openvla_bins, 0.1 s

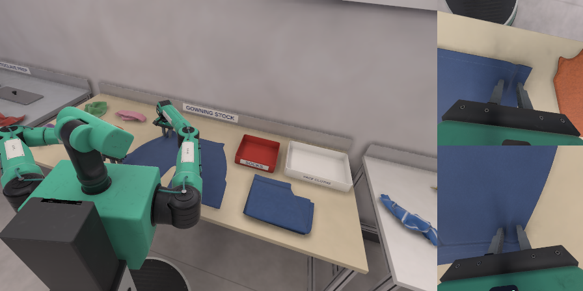R -328 -65 1472, -7 78 62, -95 -25 21, 29. L -535 115 1223, -6 77 63, -95 -24 20, 28. Base. Camera 901, 7 -78 -62

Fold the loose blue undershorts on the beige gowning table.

129 128 128 128 128 128 58 129 128 128 128 128 128 57 128 128 128
